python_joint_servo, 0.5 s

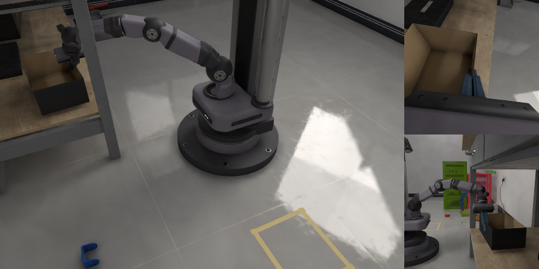R joints 25 49 52 -39 62 74, 578 -404 333, 6 -64 -77, -100 -9 0, 2. Torso joints 86. Camera 635 1026 1073, -33 -68 -66, -90 44 0
arm.servo_j([0.429, 0.858, 0.911, -0.678, 1.087, 1.290])
arm.gripper.move(0.002)
torso.move(0.086)

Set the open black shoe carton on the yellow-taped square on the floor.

arm.servo_j([0.430, 0.855, 0.803, -0.645, 1.173, 1.215])
arm.gripper.move(0.000)
